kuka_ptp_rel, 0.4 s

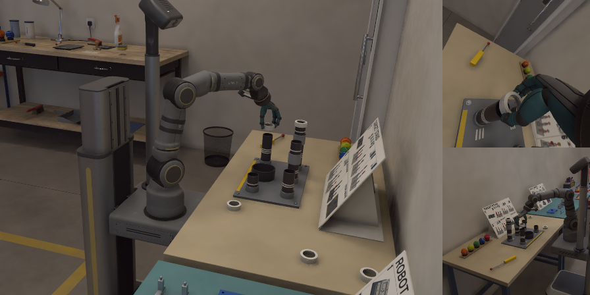R joints -53 4 0 91 -2 49 4, 335 382 178, 0 0 -100, 64 77 0, 41, tips 13 12 104, 18 65 105, 3 65 105. Torso joints 355. Base. Camera 596 -1254 701, -25 90 -36, 96 28 5

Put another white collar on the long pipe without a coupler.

PTP_REL {A1 0.13, A2 -0.01, A3 0.19, A4 4.06, A5 -0.24, A6 -4.05, A7 0.34}
GRIP(25.8)
